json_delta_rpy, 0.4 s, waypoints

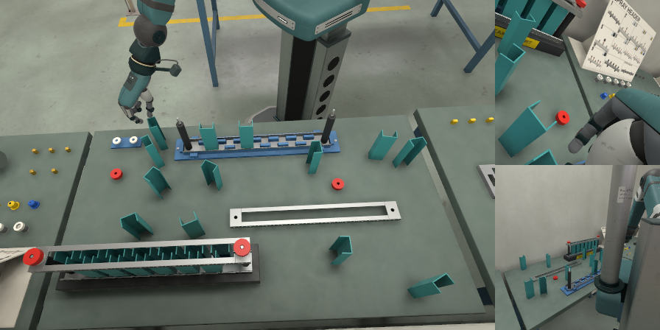R 640 99 150, 0 -1 -100, 99 16 0, 7, tips 15 31 124, 15 63 125, 7 43 74. Base. Camera 676 716 773, -26 -43 -86, -82 57 -4

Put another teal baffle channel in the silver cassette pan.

{"arm": {"position": {"x": 0.0, "y": 0.0, "z": -32.0}, "rotation": {"roll": -0.1, "pitch": 0.0, "yaw": 0.0}, "thumb": {"thumb_x": -0.3, "thumb_y": 0.1, "thumb_z": 0.0}, "index": {"index_x": -0.4, "index_y": 0.0, "index_z": -0.1}, "middle": {"middle_x": 0.0, "middle_y": 0.0, "middle_z": 0.1}}, "base": {"forward": -0.3, "left": 0.0, "turn_left": -0.1}}
